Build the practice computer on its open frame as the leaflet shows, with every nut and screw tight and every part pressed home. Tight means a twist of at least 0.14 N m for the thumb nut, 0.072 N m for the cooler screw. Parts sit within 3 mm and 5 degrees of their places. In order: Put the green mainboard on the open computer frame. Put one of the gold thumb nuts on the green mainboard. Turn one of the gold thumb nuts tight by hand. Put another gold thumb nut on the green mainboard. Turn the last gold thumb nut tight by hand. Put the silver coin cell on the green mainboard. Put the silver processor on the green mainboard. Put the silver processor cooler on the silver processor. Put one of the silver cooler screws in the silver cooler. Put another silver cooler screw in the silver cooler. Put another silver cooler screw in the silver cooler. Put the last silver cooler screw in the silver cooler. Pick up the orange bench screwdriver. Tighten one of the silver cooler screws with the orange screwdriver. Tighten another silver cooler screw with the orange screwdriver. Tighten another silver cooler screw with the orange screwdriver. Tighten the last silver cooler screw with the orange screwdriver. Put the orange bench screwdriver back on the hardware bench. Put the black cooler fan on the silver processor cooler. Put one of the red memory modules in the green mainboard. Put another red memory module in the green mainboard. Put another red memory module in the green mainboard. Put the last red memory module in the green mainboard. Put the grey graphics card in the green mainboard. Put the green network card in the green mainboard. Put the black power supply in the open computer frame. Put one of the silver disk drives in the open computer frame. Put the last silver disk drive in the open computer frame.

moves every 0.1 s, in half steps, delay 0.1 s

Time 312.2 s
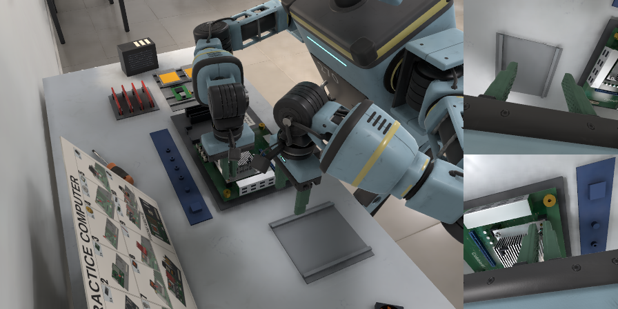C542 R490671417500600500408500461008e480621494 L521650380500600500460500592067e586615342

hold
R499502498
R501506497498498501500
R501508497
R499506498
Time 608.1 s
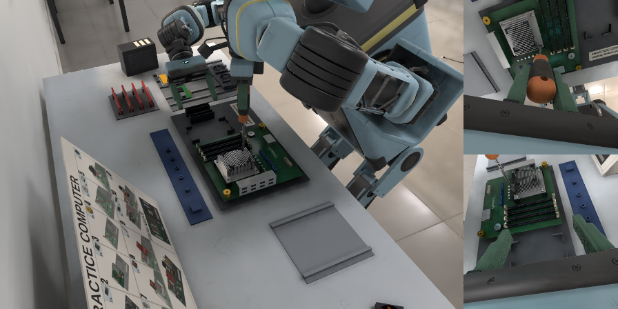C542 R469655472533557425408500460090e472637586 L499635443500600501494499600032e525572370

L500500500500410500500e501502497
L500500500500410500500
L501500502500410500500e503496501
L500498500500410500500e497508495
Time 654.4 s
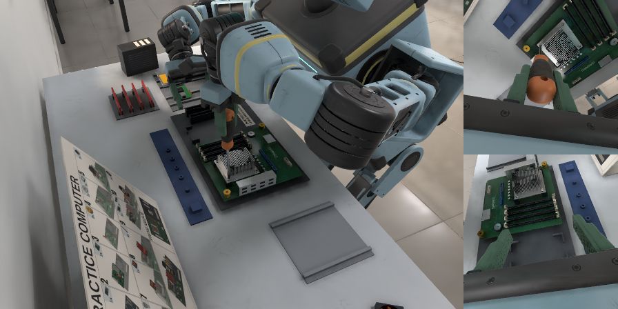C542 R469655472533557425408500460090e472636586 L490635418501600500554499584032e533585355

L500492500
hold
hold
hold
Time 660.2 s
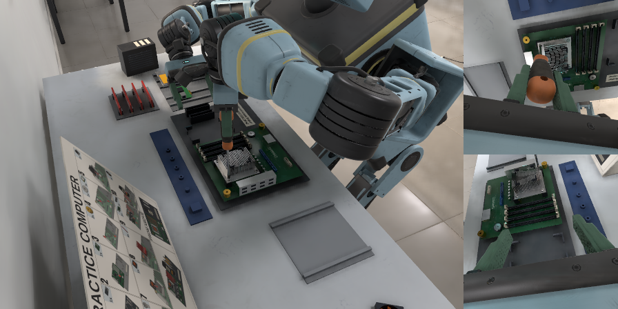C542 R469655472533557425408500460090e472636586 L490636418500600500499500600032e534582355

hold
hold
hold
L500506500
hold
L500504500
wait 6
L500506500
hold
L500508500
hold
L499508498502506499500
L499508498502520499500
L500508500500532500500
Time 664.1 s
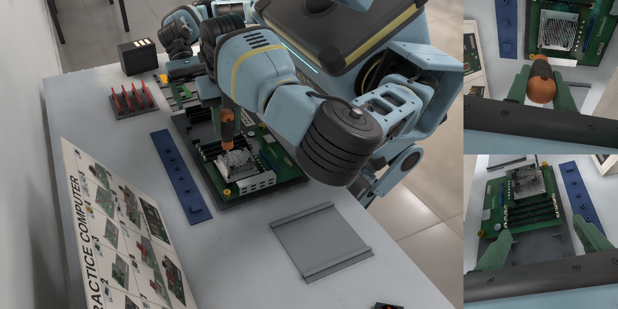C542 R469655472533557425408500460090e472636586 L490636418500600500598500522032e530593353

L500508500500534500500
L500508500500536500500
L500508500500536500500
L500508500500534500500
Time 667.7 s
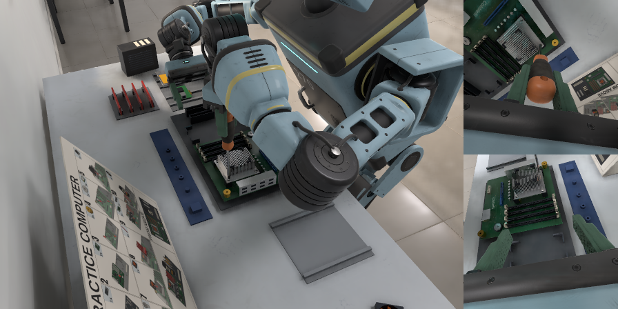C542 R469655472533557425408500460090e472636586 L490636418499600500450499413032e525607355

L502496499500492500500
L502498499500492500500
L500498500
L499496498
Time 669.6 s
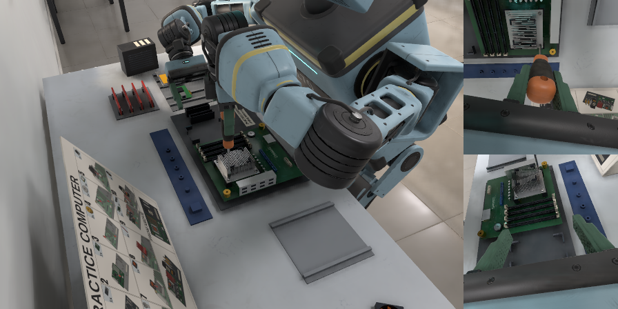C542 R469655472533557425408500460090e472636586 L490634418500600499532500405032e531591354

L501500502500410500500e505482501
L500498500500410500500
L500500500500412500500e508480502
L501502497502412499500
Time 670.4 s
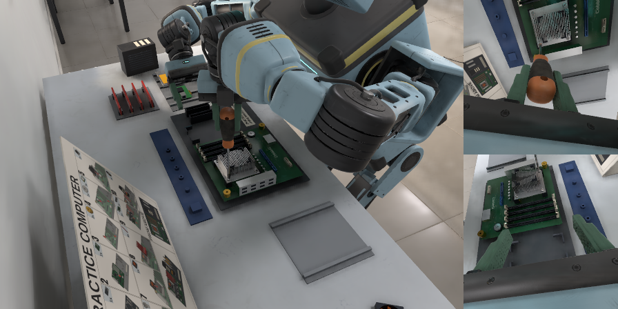C542 R469655472533557425408500460090e472637586 L490635418500600500599500512032e534585354

L500498500500412500500
L499500498502412499500e508478505
L499500498502410499500
L501500502500410500500
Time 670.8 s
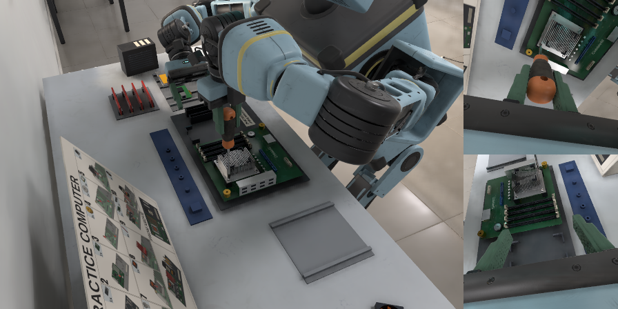C542 R469654472533557425408500460090e472636586 L490635418501600501570499572032e535581355

L501500502500410500500e507478508
L500498500500410500500
L500498500500412500500
L501500502500410500500
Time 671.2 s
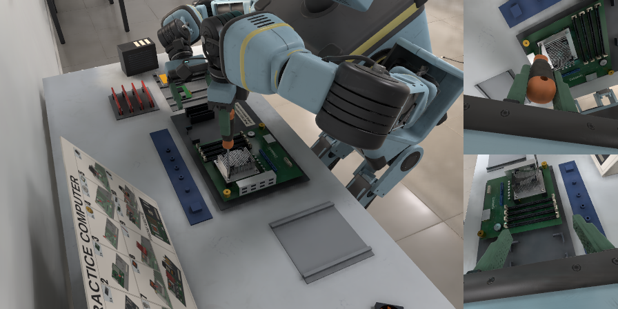C542 R469655472533557425408500460090e472636586 L490635418500600501509499600032e537576356

L499500498502410499500e501498502
L499500498502410499500
L500500500500410500500e496508498
L500498500500412500500
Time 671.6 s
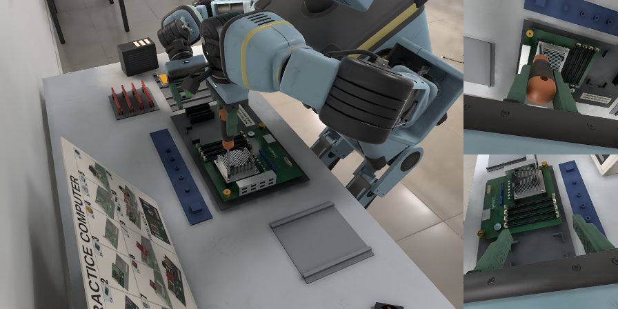C542 R469655472533557425408500460090e472636586 L490635418500600501444499583032e537576356

L500500500500410500500
L498500501500430500500e502494503
L500500500500468500500
hold
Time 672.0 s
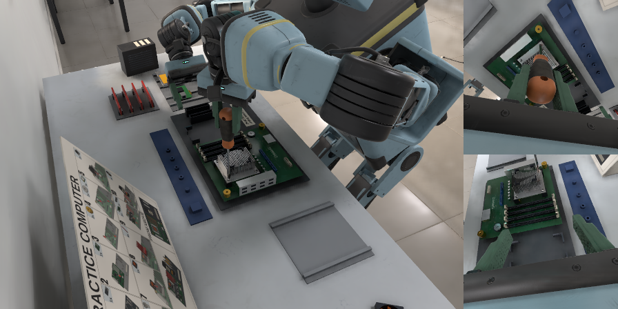C542 R469655472533557425408500460090e472636586 L490635418500600501408499540032e537576357

hold
hold
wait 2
L500502500
L500504500
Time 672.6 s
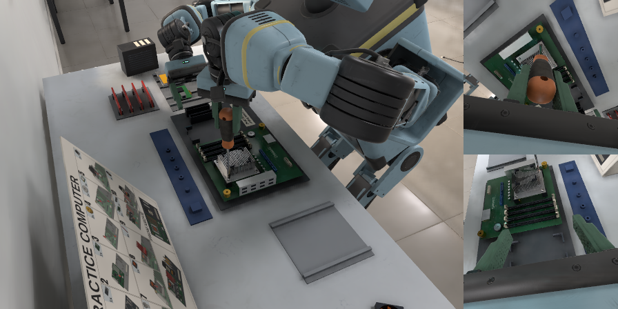C542 R469655472533557425408500460090e472636586 L490635418499600501408499539032e537576356

L501506502
L500506500
L500506500
hold
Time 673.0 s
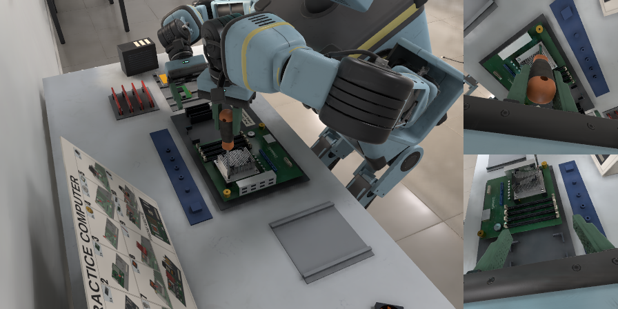C542 R469655472533557425408500460090e472636586 L490636418499600501408499539032e537576356

L500504500
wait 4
L500506500
hold
L500508500
hold
L498508501499512498500
L498508501499536498500
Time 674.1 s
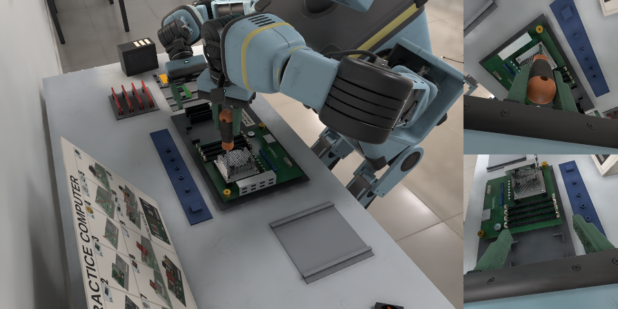C542 R470655472533557425408500460090e472636586 L490636418499600501409499542032e536576357

L500508500500552500500
L499508498502556499500
L499508498502556499500
L500508500500558500500
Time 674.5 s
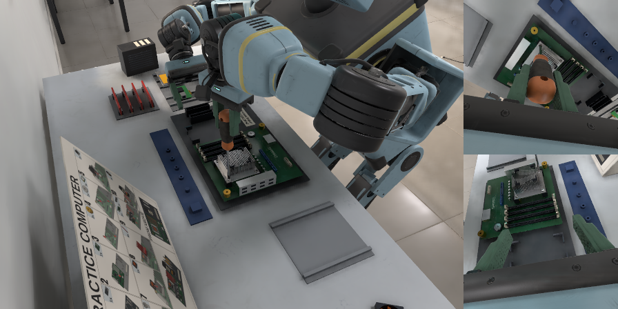C542 R469655472533557425408500460090e472636586 L490636418500600501434499575032e535580355

L500508500500558500500
L500508500500558500500
L500506500500558500500
L500508500500558500500
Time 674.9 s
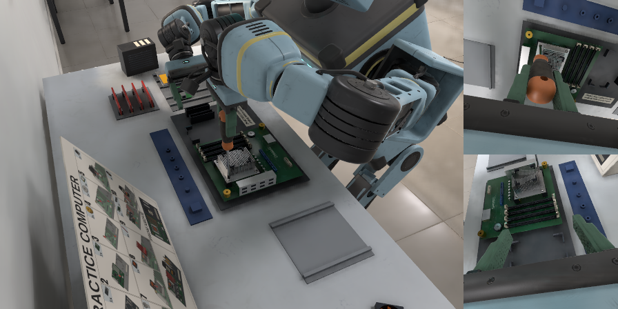C542 R469655472533557425408500460090e472636586 L490636418500600501471499596032e534584355

L502508499500558500500
L502508499500558500500
L498508497502558499500
L498508497502558499500
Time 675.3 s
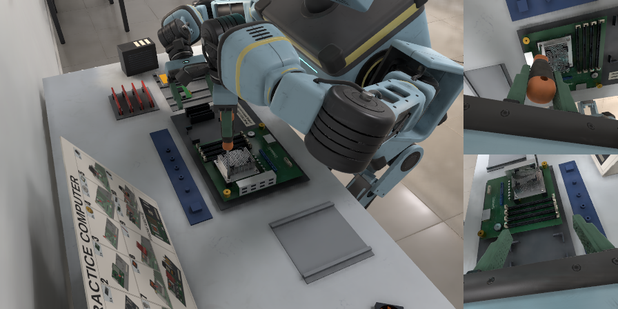C542 R469655472533557425408500460090e472636586 L490636418500600501514499599032e533587354

L500508500500558500500
L501506502498558501500
L500508500500558500500
L500508500500560500500
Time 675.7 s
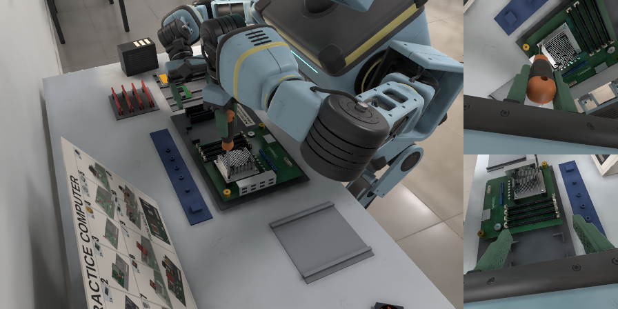C542 R469655472533557425408500460090e472636586 L490636418501600501559499581032e531591353

L500508500500560500500
L500506500500558500500
L500508500500558500500
L500508500500558500500
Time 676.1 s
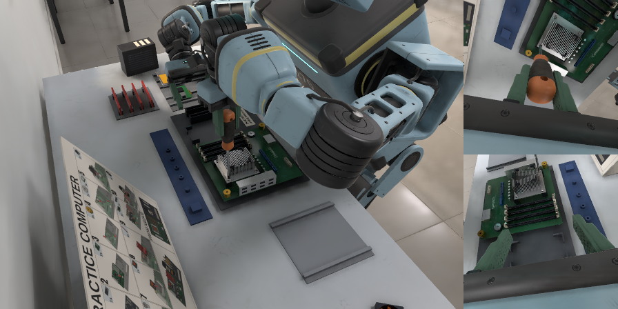C542 R469655472533557425408500460090e472636586 L490636418500600500585499553032e530594353

L500508500500558500500
L500506500500558500500
L500506500500558500500
L500508500500558500500
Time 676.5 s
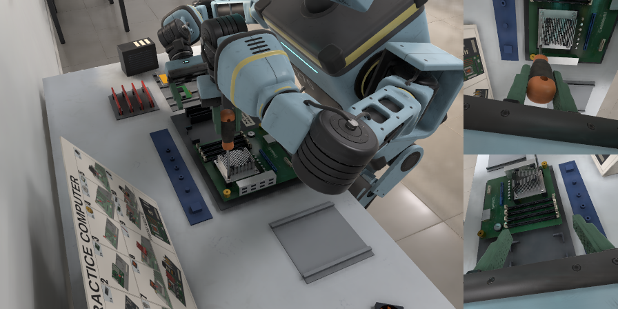C542 R469655472533557425408500460090e472636586 L490636418500600500599500512032e529597353

L500508500500558500500
L500508500500558500500
L502508499500558500500
L502508499500558500500
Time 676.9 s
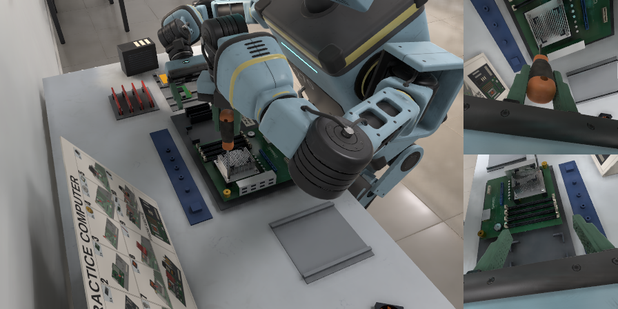C542 R469655472533557425408500460090e472636586 L490636418500600500595500469032e528599353

L498508501499558498500
L498508501499558498500
L502508499500558500500
L498508497502558499500
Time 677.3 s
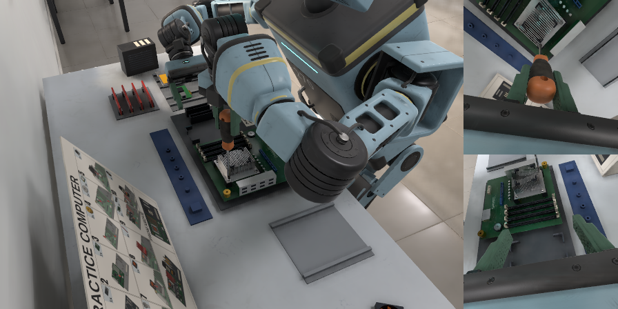C542 R469655472533557425408500460090e472636586 L490636418499600499573500432032e527602354

L498508501499558498500
L500508500500558500500
L500508500500558500500
L500506500500556500500
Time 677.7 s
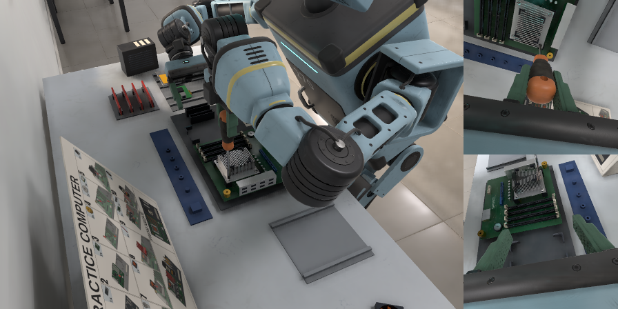C542 R469655472533557425408500460090e472636586 L490636418499600499538500407032e526605354

L500508500500558500500
L500508500500558500500
L500508500500558500500
L500506500500558500500
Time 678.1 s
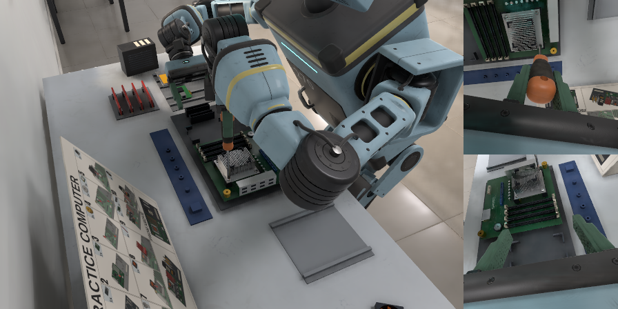C542 R469655472533557425408500460090e472636586 L490636418499600499496499400032e525607355

L500508500500558500500
L500508500500558500500
L502502499500544500500
L498498501499516498500
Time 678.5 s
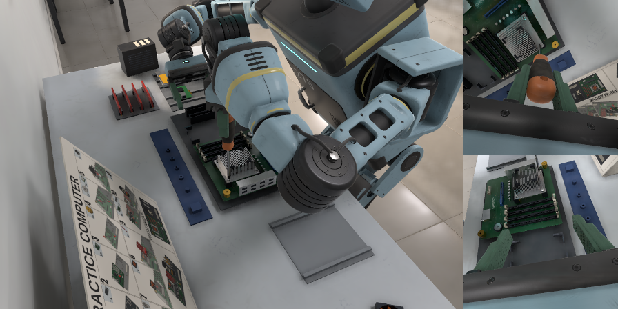C542 R469655472533557425408500460090e472636586 L490636418499600500457499410032e525609355

L497496499501498497500
L502496499500492500500
L500498500500492500500
L500496500500496500500
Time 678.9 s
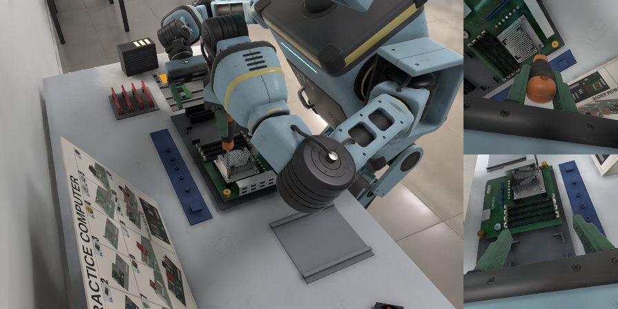C542 R469655472533557425408500460090e472636586 L490636418499600500461500408032e525609355

L500496500
L500494500
hold
hold
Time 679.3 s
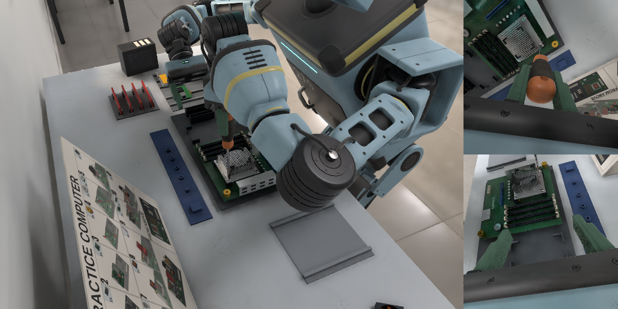C542 R469655472533557425408500460090e472636586 L490635418499600500461500408032e524609355

hold
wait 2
Le503492498
hold
L500500500500480500500e510472494
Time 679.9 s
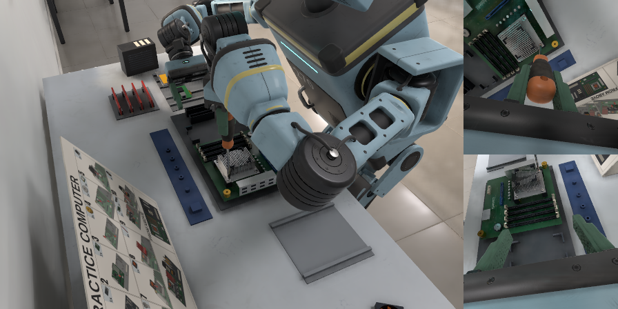C542 R469655472533557425408500460090e472636586 L490635418499600500461500408032e525607355

Re500506500 L501500502500444500500e524434490
L500498500500418500500e526426493
Re500498500 L500496500500410500500
L501498502500412500500
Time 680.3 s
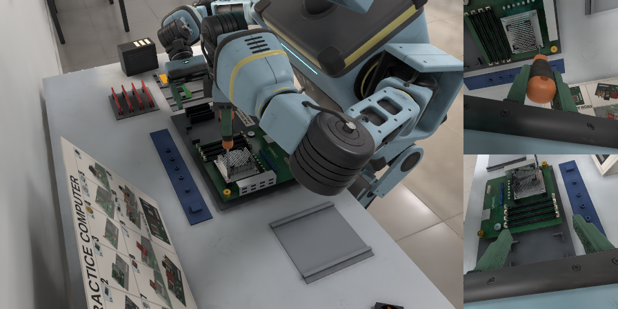C542 R470655472533557425408500460090e472637586 L490635418500600499514499401032e529595354

L500498500500410500500
L502504499500410500500
L500500500500412500500e509482499
L500500500500412500500
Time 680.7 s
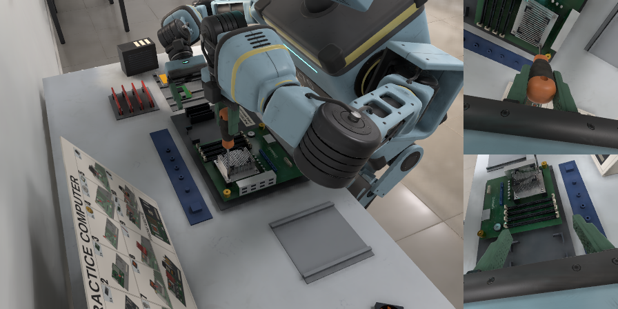C542 R469655472533557425408500460090e472636586 L490635418500600499573499432032e530592354

L500498500500410500500
L502498499500410500500e507480500
L502500499500410500500
L501500502500410500500e508478502
